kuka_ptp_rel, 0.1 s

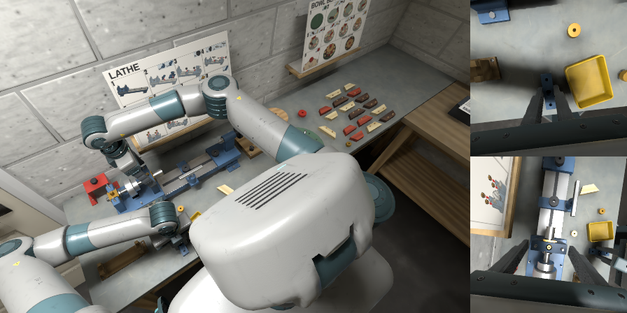R joints 90 -2 -95 78 -91 97 -10, 591 82 188, 0 -22 -98, -100 0 0, 95. L joints 67 30 -103 133 59 -86 108, 362 96 19, 0 -1 -100, 2 -100 0, 24. Torso joints 809. Base. Camera 49 83 926, 47 -34 -82, -57 -82 1

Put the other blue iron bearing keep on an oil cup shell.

R: PTP_REL {A1 0.90, A2 2.08, A3 1.07, A4 2.67, A5 0.86, A6 0.21, A7 0.06}
R: GRIP(90.2)
L: PTP_REL {A1 1.09, A2 0.15, A3 0.89, A4 0.77, A5 1.64, A6 -0.56, A7 0.21}
L: GRIP(0.0)
